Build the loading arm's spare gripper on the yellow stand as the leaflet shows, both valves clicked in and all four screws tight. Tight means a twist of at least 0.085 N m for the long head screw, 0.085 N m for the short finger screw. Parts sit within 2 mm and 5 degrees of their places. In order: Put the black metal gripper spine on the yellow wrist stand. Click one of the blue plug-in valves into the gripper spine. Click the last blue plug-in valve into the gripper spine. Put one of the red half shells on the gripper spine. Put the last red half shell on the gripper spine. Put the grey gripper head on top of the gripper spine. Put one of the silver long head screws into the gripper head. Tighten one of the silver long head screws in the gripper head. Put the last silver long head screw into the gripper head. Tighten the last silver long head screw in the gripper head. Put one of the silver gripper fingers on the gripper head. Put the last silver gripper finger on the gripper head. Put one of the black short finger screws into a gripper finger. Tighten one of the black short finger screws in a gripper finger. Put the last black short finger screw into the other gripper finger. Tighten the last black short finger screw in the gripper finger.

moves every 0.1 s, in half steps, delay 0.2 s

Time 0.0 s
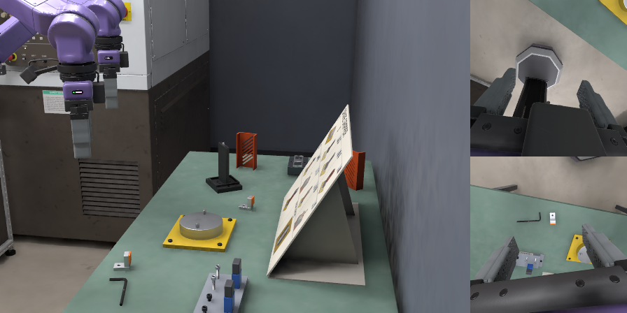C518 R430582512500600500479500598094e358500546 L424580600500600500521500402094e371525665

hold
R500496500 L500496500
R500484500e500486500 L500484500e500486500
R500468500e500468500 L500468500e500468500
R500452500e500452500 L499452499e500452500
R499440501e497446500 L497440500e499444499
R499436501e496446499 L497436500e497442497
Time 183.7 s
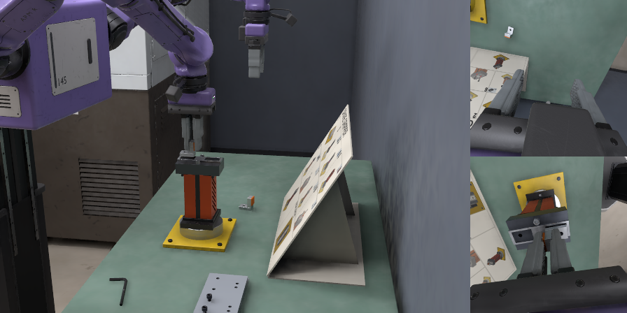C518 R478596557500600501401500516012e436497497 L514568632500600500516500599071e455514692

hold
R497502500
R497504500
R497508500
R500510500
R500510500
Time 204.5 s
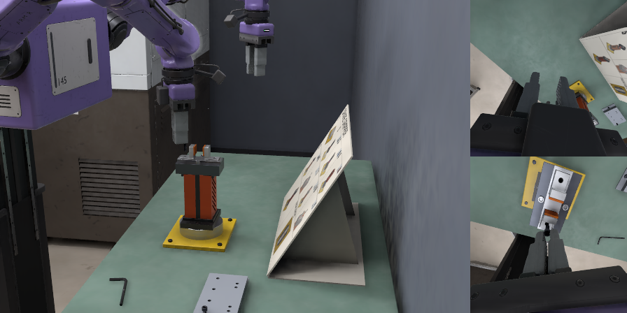C518 R471592556500600501532500405008e434498491 L514568632500600500550500414028e454512692

R500506500
R499512501
R499516501
R500516503
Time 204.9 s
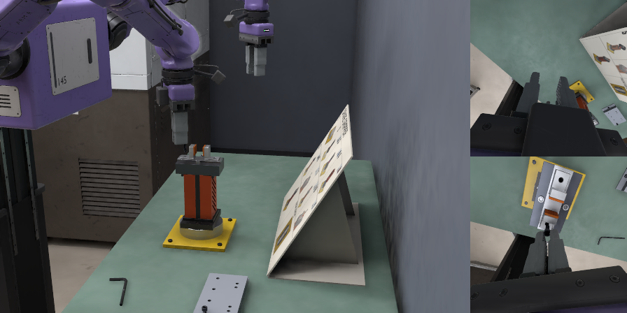C518 R470592556500600500532500405008e434498491 L514568633500600500550500414028e454512692

R501514501
R500514500
R500512500
R499512499
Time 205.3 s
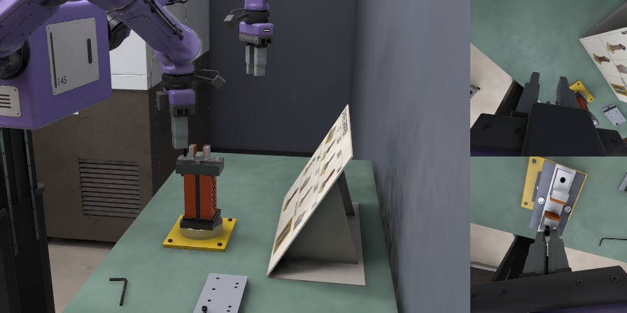C518 R470595557500600500532500405008e436499492 L514568633500600500550500414028e454512692

hold
hold
R500502500
hold
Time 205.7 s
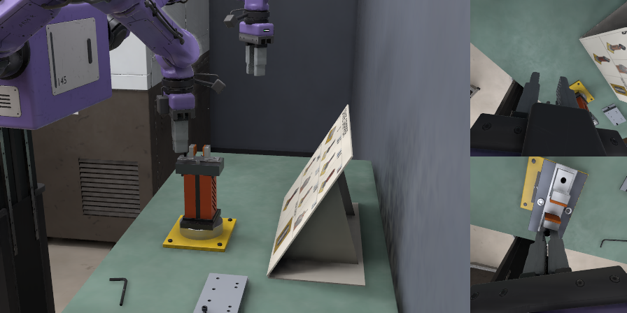C518 R470597557500600500531500405008e436500492 L514568633500600500550500414028e454512692

hold
R500504500
R500506500
R500508500
R500508500
hold
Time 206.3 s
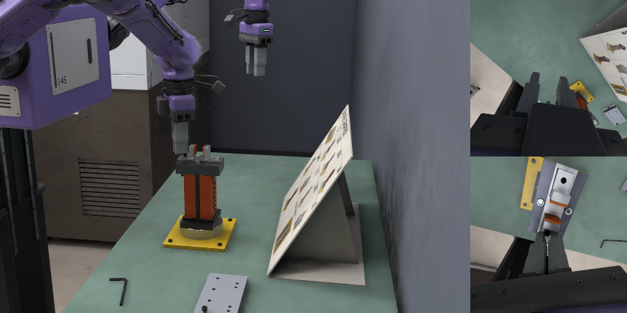C518 R470598557500600500531500405008e437501492 L514568633500600500550500414028e454512692

hold
R500502503500534500500
R499502507500568500500
R500500508500594500500e501490517
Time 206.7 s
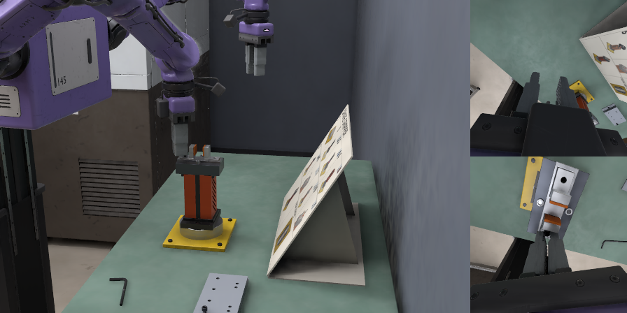C518 R470599557500600500531500405008e437501492 L514568632500600500550500414028e454512692

R500500508500602500500
R503500508500604500500
R503500508500604500500
R506500508500602500500
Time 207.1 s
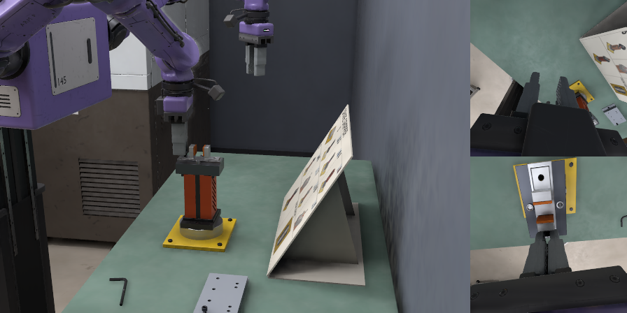C518 R470599558500600500485500401008e437500494 L514568632500600500550500414028e454512692

R505500507500596500500
R504500504500568500500
R503500503500536500510
R501500501500510500506
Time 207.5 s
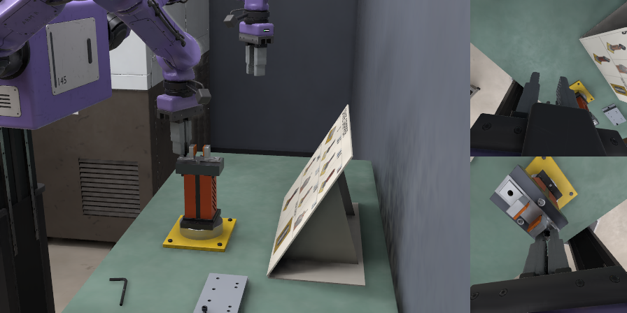C518 R471599559500600500431500428008e437499497 L514568633500600500550500414028e454512692

hold
hold
hold
hold
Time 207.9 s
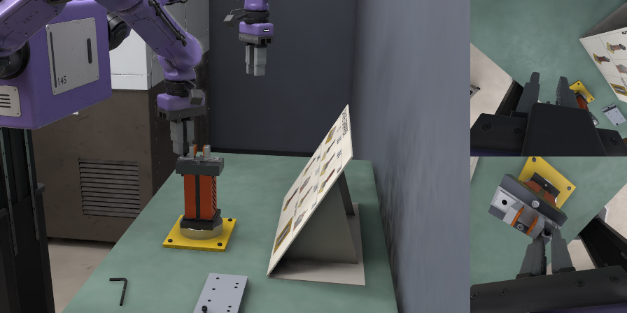C518 R471599560500600500420500440014e438499497 L514568633500600500550500414028e454512692

R496502496500458500500
R493502493500416500500e498502490
R491502489500384500500e498504487
R494500489500374500500e496504486
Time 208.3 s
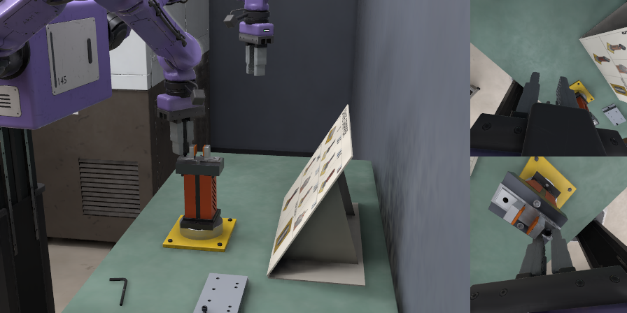C518 R471599559500600500428500430014e438499497 L514568633500600500550500414028e454512692

R497500489500372500500
R499500489500372500500
R502500489500374500500
R502500489500380500500
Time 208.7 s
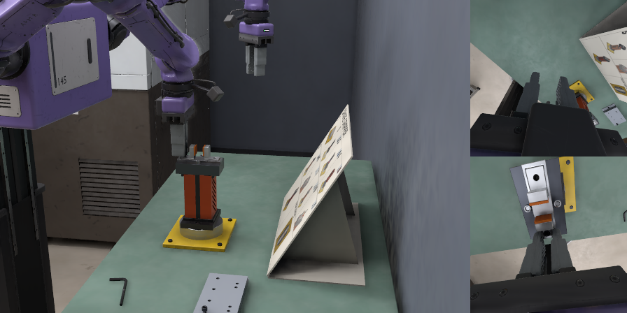C518 R470599558500600500495500400014e437500494 L514568633500600500550500414028e454512692

R501500493500416500500
R501500496500456500486
hold
hold
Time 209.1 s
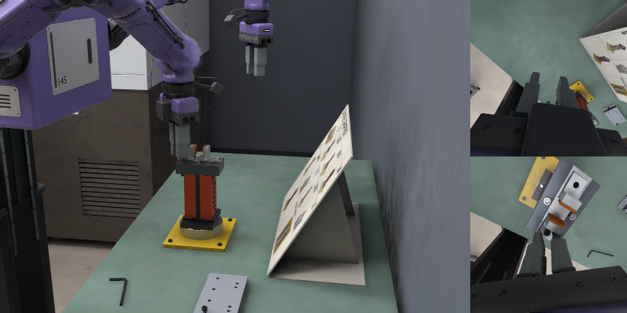C518 R470599556500600500556500417014e437502492 L514568633500600500550500414028e454512692

hold
R500500500500508500500
R499500504500544500500
R496500507500584500500e501490514
R496500510500614500500
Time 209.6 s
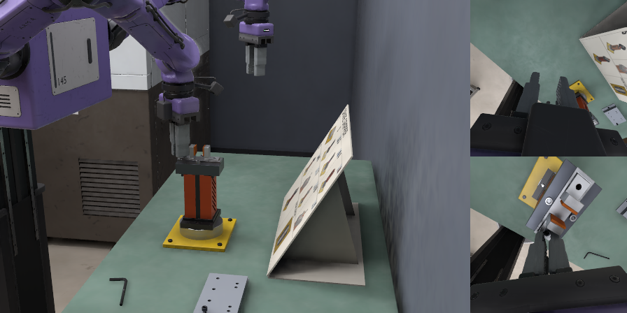C518 R470599556500600500557500418009e437502491 L514568633500600500550500414028e454512692

R499500510500624500500
R501500511500626500500
R503500511500626500500
R505500510500626500500e501490523
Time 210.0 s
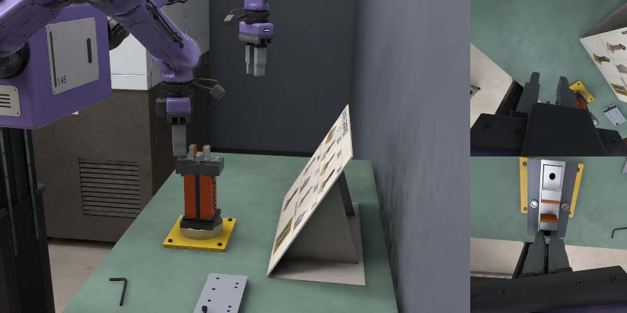C518 R470599557500600500503500400009e437500493 L514568633500600500550500414028e454512692

R506500508500620500500
R506500505500584500500
R504500501500544500510
R501500499500514500505
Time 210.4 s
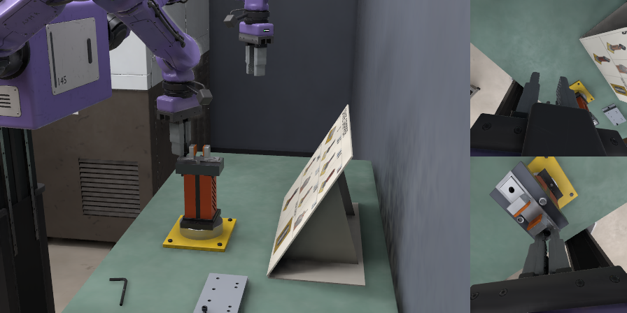C518 R471599559500600500433500425009e437499497 L514568633500600500550500414028e454512692

hold
hold
R499500499500492500500
R497500497500456500500
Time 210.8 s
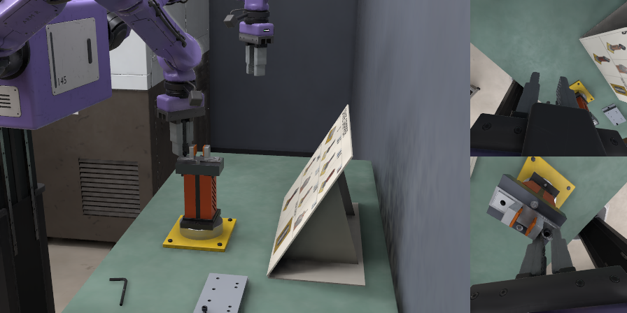C518 R471599560500600500420500440014e437499497 L514568633500600500550500414028e454512692

R494500495500416500500
R494500492500386500500
R494500489500376500500
R497500489500374500500
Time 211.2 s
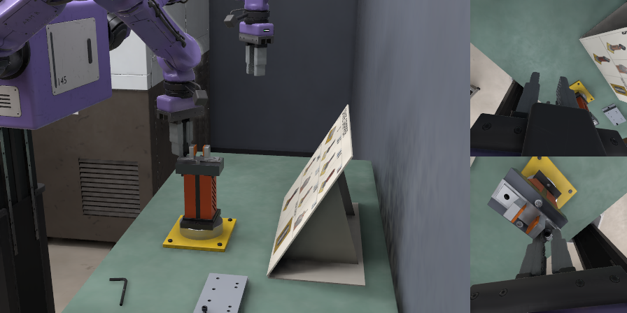C518 R471599559500600500435500424014e437499496 L514568633500600500550500414028e454512692

R498500487500374500500e498504487
R501500487500374500500e497502489
R502500489500380500500
R502500491500416500500
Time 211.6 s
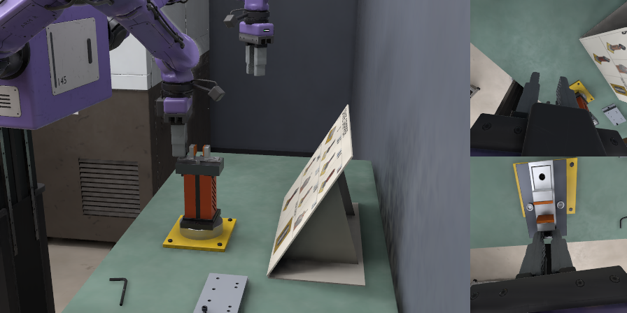C518 R470599557500600500505500400014e437501493 L514568633500600500550500414028e454512692

R501500496500456500486
hold
hold
hold
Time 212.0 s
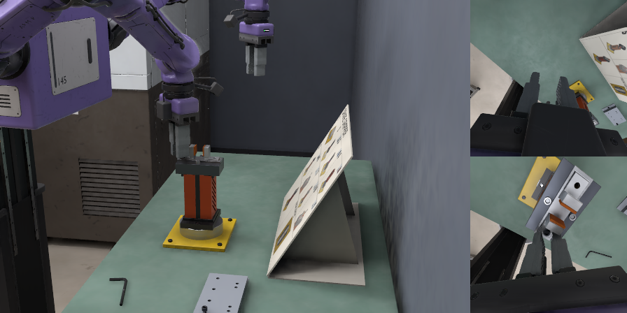C518 R470599556500600500557500418009e437502492 L514568633500600500550500414028e454512692

R501500501500508500500
R499500504500542500500
R498500509500584500500
R498500511500614500500
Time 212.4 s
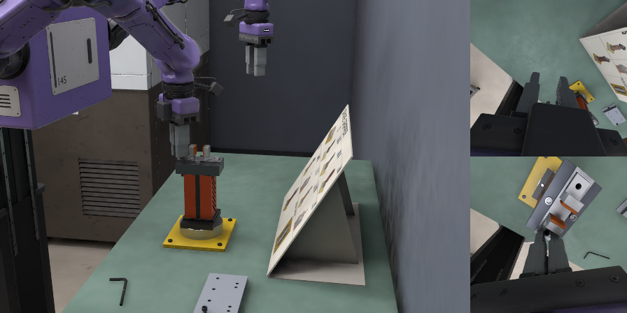C518 R470599556500600500557500418008e437502492 L514568633500600500550500414028e454512692

R499500513500624500500e501490517
R502500513500626500500
R503500511500626500500
R506500511500626500500
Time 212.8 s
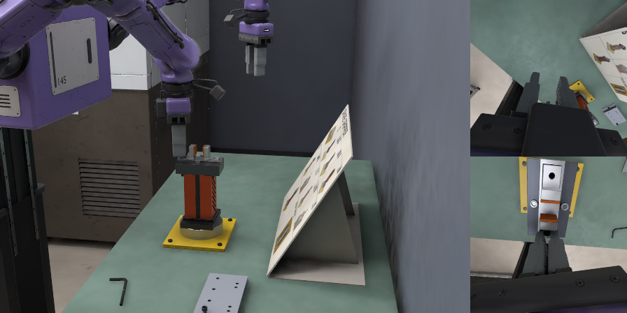C518 R470599557500600500503500400008e437501493 L514568633500600500550500414028e454512692

R508498510500620500500
R506498505500584500500
R504498501500544500510
R501500499499514499505
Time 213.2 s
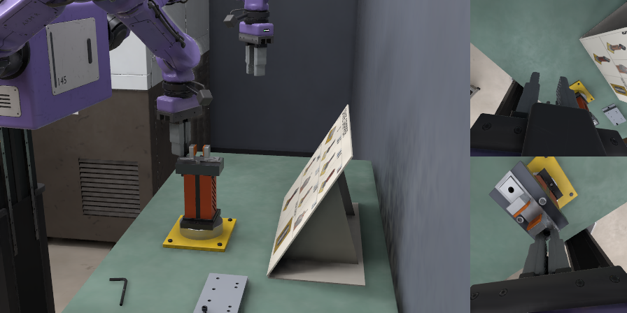C518 R470599559500600500433500425008e438500496 L514568633500600500550500414028e454512692

R499500499
hold
R499500499500492500500
R497500497500456500500e497498497
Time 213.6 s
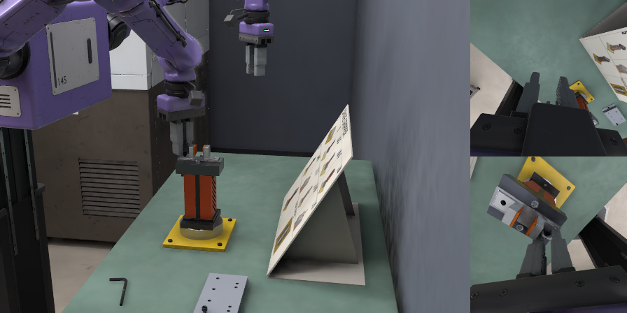C518 R471599560500600500420500440013e438499497 L514568633500600500550500414028e454512692

R495500493500416500500
R494500492500386500500
R494500489500376500500
R497500489500374500500
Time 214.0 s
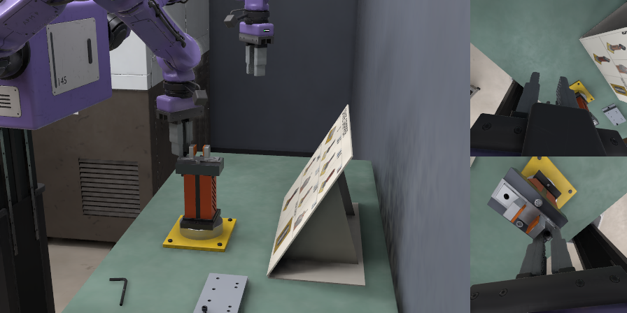C518 R471599559500600500435500424013e437499497 L514568633500600500550500414028e454512692

R498500487500374500500
R501500487500374500500e498504487
R502500489500380500500
R504500493500416500500
